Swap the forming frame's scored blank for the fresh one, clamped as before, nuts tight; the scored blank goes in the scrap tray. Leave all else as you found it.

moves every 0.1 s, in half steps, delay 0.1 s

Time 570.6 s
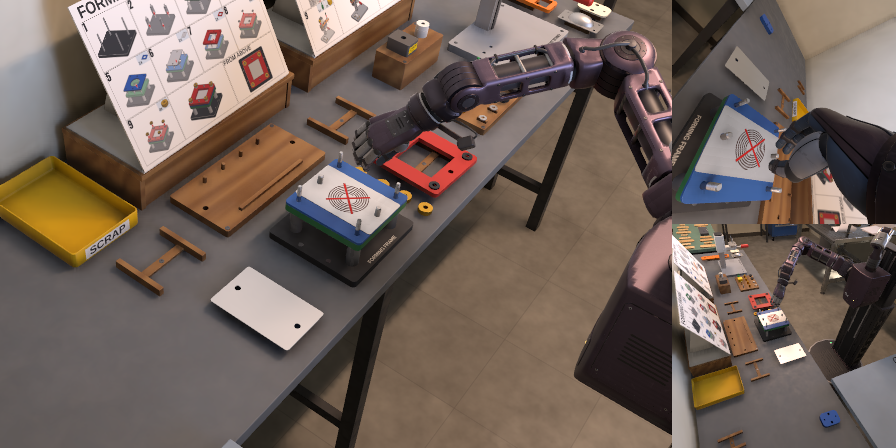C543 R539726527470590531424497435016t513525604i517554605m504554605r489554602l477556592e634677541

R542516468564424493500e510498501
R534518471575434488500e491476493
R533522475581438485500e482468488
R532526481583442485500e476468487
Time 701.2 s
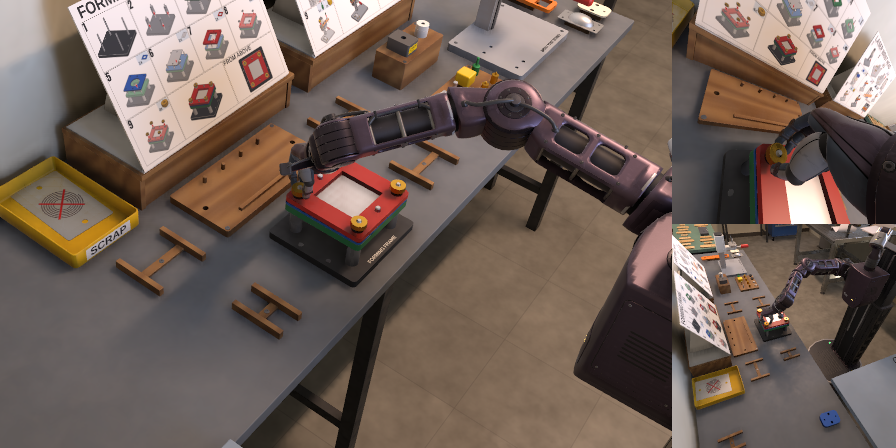C543 R507741525500600502467499594020t509522604i520556605m504553604r492536547l482535543e581682510

Rt502492500i500509500m501510500r500499502l500499502
Rt503492500i500507500m501511500r500499503l500498503
R501498496t503495500m501507501r500499506l500498505
Rt502499500m501502501r500499505
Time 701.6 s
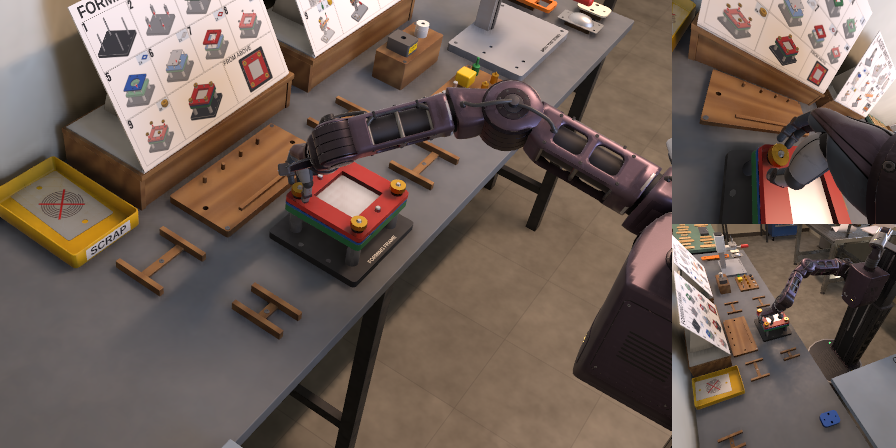C543 R507741524500600501467499594039t512513604i520564605m505565605r492534550l482533546e581682510

R500498498500472500500r500500503
R500500498500430498500r500500502l501500501e541482551
R502498500498396498500r500500502l501500501
R504498499498386498500l500500501
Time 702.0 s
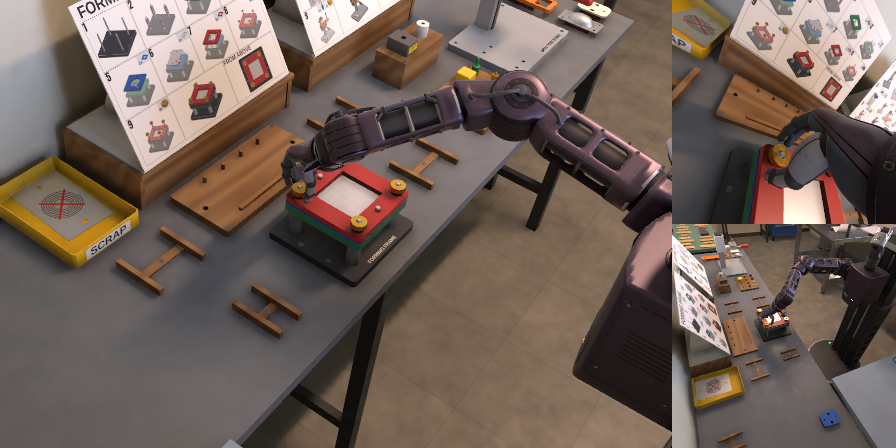C543 R507741524501600501432500574038t512514604i520565605m506565605r492534554l482533549e588680518

R502498498498390500500l500500501e555518559
R500500498498396502500l500500501
R500498498498402502500
R500500500500404500500
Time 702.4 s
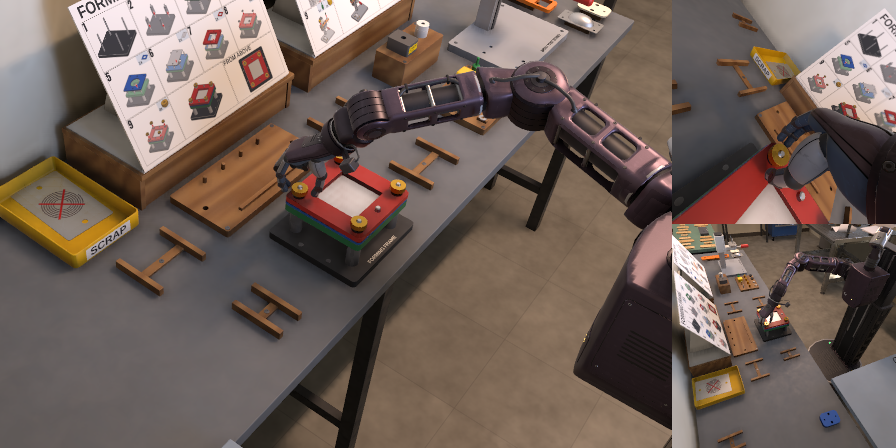C543 R507741524501600501402501518038t512514604i520565605m506565605r492534555l482533550e595683526

R500498498500408500500
R499500496498432500500
R501500496500466502500
hold
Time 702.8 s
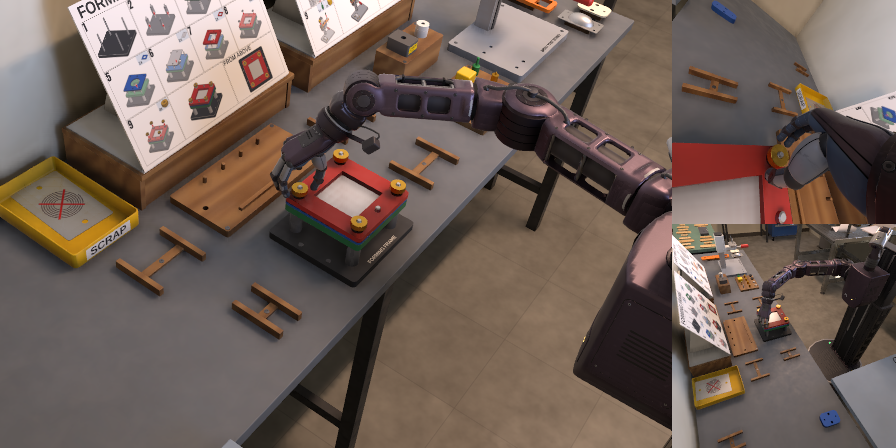C543 R507741524501600500406501465038t512514604i520565605m506565605r492534555l482533550e593694526

hold
R500498498500500500500
R500500498
hold
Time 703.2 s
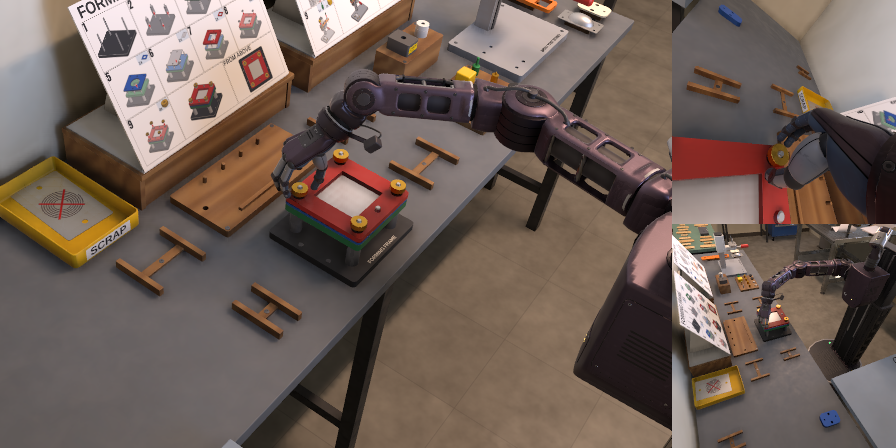C543 R507741524500600501407500464038t512514604i520565605m506565605r492534555l482533550e593694525

hold
Rt500502500i500498500m500497500
Rt500508500i500492500m500492500
Rt501511499i500495500m500495499r500500499l500500499
Rt500504500i500495500m500494500r500500501l501500500
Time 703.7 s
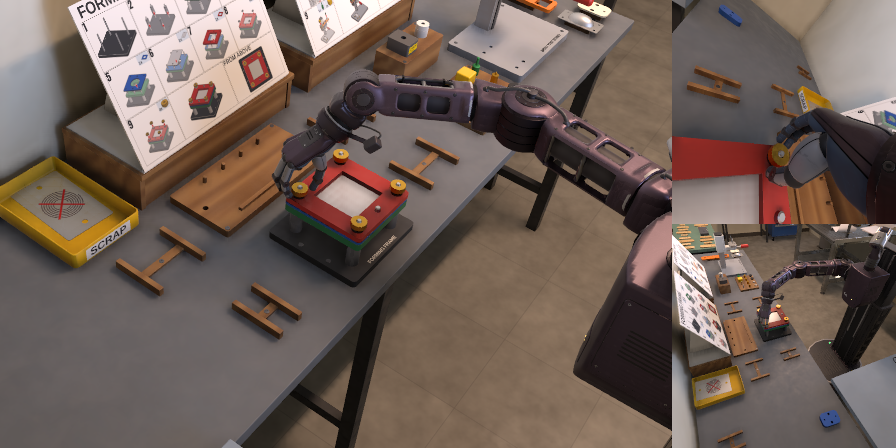C543 R507741524500600501407500464026t513520604i520559605m506559605r492534555l482533550e593694526

Rt500502500i500495500m500495500
Rt501509498i499494499m500495499r499500500
Rt502522493i499490497m499490496r500500497l500500498
Rt503529488i498487495m499487493
Rt503527489m499488494
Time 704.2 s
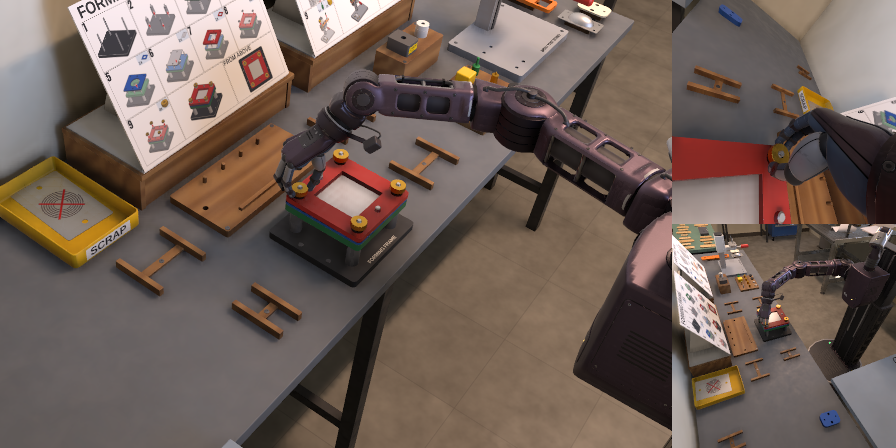C543 R507741524500600501407500464020t513523604i520556605m505556605r492534554l482533549e593694526

R500498498500526500500t503524491i498488496m500488495r500500498l501500498
R500496498500564500500t503524491r500500498
R500496498500588500500t505529488i498486496m500486495r500500498l500500498
R500498498500594502500t506524491i498488497m499488496r500500498l500500498
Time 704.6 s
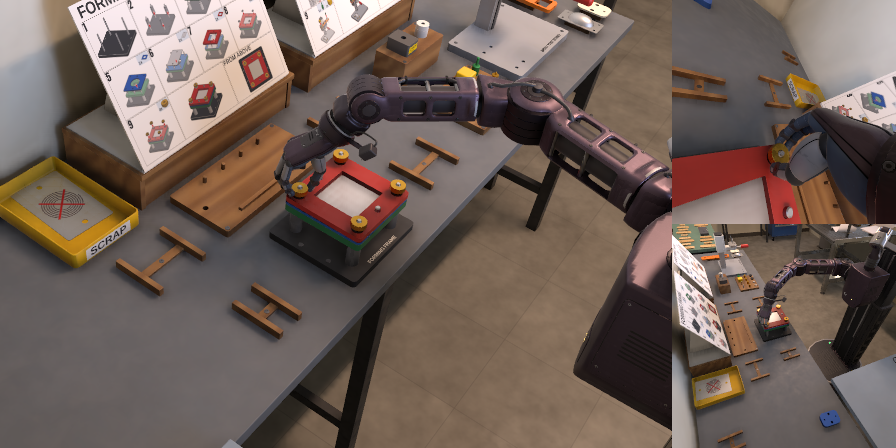C543 R507741524501600501400501490020t509523604i520555605m506556605r492534552l483533546e595692527

R500498498500598502500t509526490i498488496m499486494r500500498
R501498496500606500500t512527489i497487495m499485493r500500498l500501498
R501498496500612500500t514525490i497487495m500488494r500501498
R499496490500614502500t515520493i497488496m499492497
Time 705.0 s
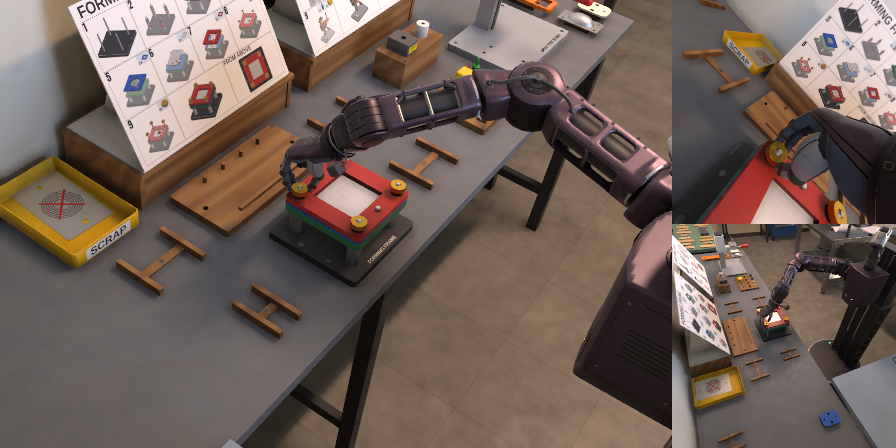C543 R507741526501600500423500564012t505528602i520555605m505550603r492534549l482534544e591682522

R496496486502612502500t509516495i498488497m500494499r499501499l500501499
R494496483502576500500t508510497i499491498m500499501r499501499
R492496483500534500500t509506500i500493499m500501502
Rt510502501i500494499m500502501r500501499
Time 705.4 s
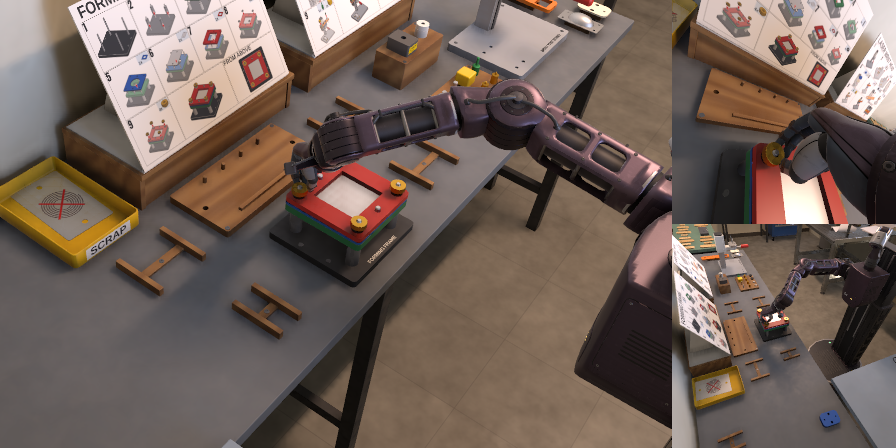C543 R508741526500600502467499594005t502532601i520553605m505546602r491535548l482535543e582684512

Rt511500501i500496499m500503501
Rt511499501m500503501
Rt511499501i499497499m500503501r500500501l500500501
Rt510495502i500501500m500507502r500499503
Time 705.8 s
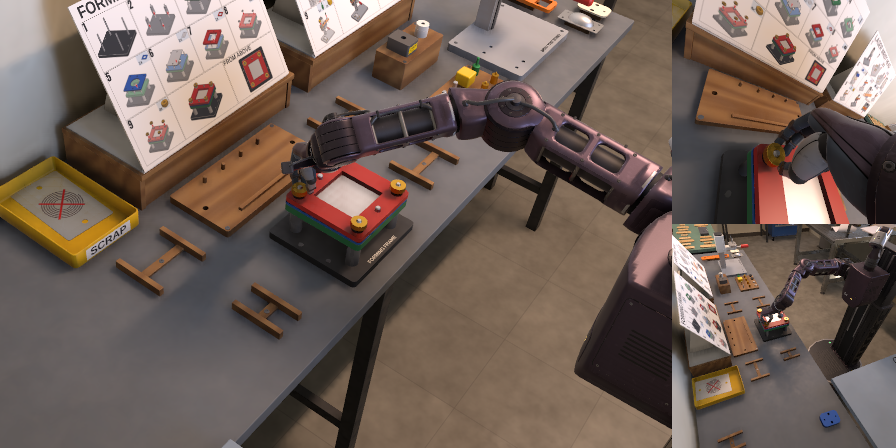C543 R508741525500600502467498594011t502528602i520555606m505550604r492536547l482535543e582684511

Rt510489502i500507500m500512501r500497504l500499504
Rt510488502i500509500m500513501r500499504l501498506
Rt506491501i500508500m501510500r500500503
Rt502495500m500504500r500499503
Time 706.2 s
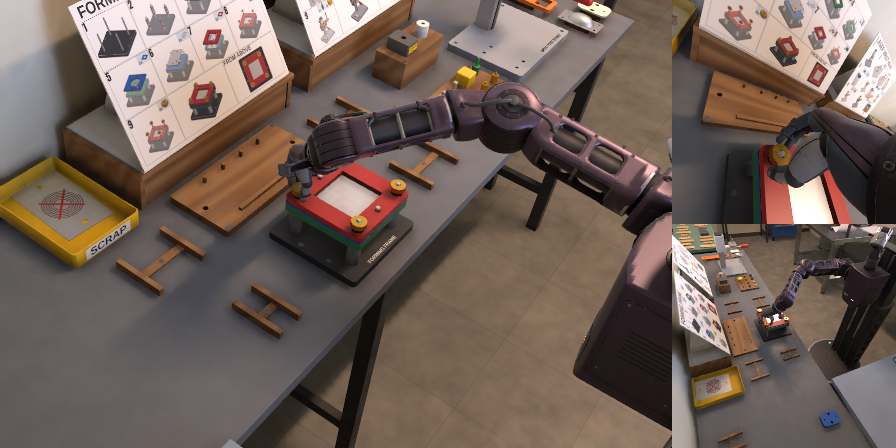C543 R506741524500600501467499594036t513516605i520563606m505564605r492534552l482533549e581684511

Rt500498500i500501500m500501500r500500502
Rr500500502l500500501
R504486497500498500500e502484500
R512462500500494500500r500500501e511458507
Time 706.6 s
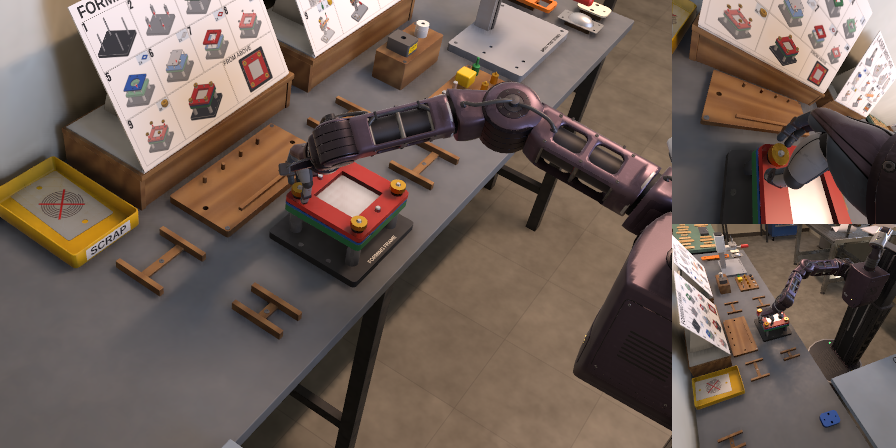C543 R507740524500600501466499594039t513513605i520565606m505565605r492534555l482533550e582683511

R525452503500476500500e535444532
R543466506500444498500
R558488510500416498500
R566498511498404498500
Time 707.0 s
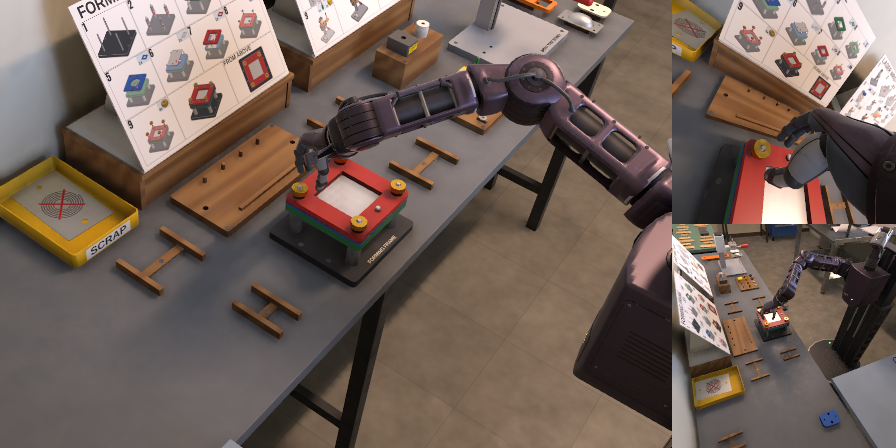C543 R514734526500600501437499578039t513513605i520565606m505565605r492533555l482533550e594674522

R572500510498402498500
R572498510498400500500
R572498510500400500500
R572498510500402500500
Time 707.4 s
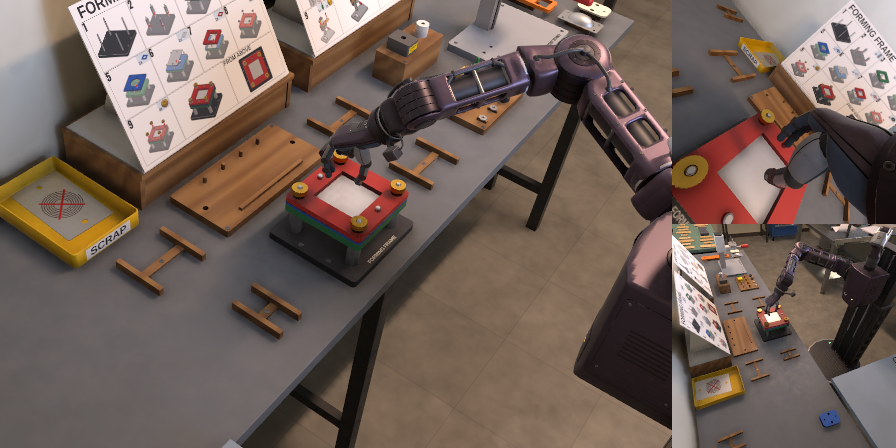C543 R527734528500600501404500529039t513513605i520565606m505565605r492533555l482533550e611675535

R570500511498402498500
R570498513498400498500
R568500513498402498500
R564504509498404500500
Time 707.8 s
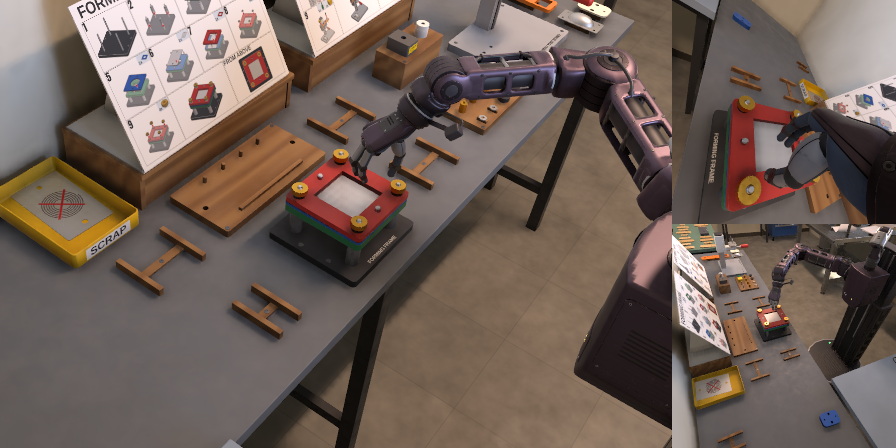C543 R543733531501600501411501455039t513513605i520565606m505565605r492533555l482533550e628686544

R549516507498424500500e505528503
R531536504500458500500
R514542500500486498500
R506528497
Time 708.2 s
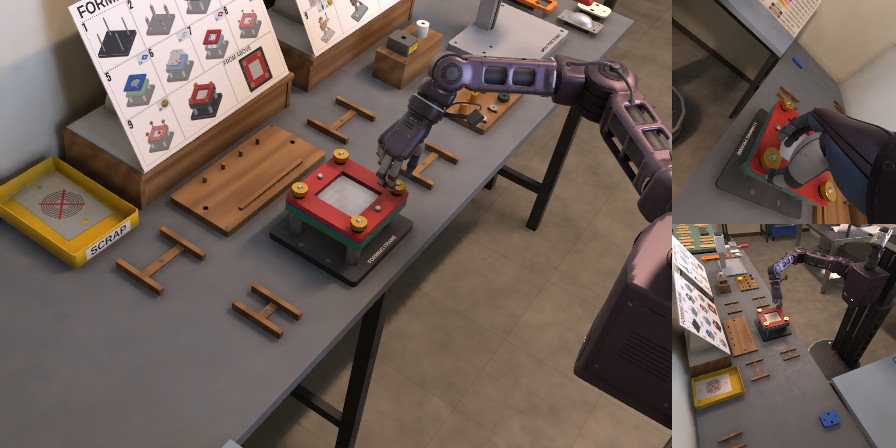C543 R550739532500600501432501427039t513513605i520565606m505565605r492533555l482533550e629691544

hold
hold
hold
Rt500511500i500493500m500489500
hold
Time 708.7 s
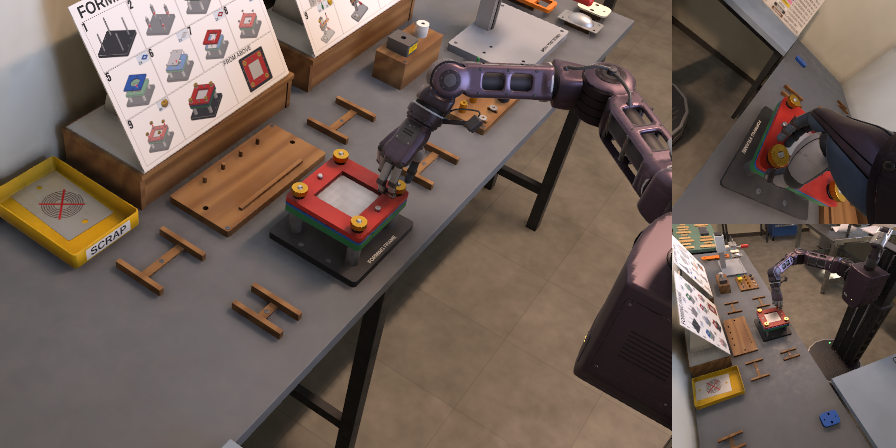C543 R550740532500600501432501427038t513514605i520564606m505565605r492533555l482533550e629692544

Rt500505500i500493500m500494500
Ri500498499
Rt501512496i499493498m500493497r500500499l500500499
Rt503526490i498488496m500487494r500500498l500500498
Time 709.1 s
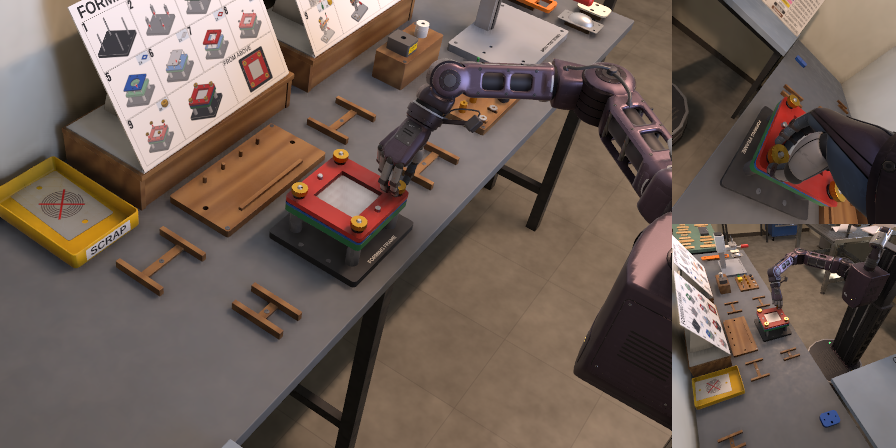C543 R550740532501600501432501427023t513522604i520556605m505557606r492533555l482533550e629692544

Rt504535484i498483494m499482491r500500497l501500498
Rt503527489i498488496m499485494l501500498
R500500498500520500500t502522492i498490497m499487495r500500498l501500498
R500500500500562500500r500500498l500500498
